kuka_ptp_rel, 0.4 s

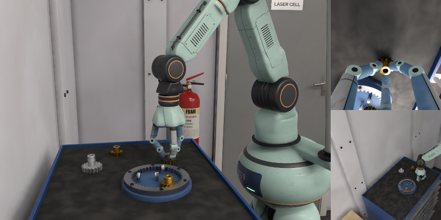R joints -11 14 117 -2 43 -133, 397 77 31, -1 -1 -100, -83 56 0, 16, tips 0 -16 146, 13 8 146, -14 8 146. Torso joints 289. Base. Camera 709 926 364, -33 -92 -22, -94 33 0

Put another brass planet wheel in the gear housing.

PTP_REL {A1 -2.52, A2 -1.81, A3 -5.06, A4 -0.18, A5 6.89, A6 -1.40}
GRIP(1.2)
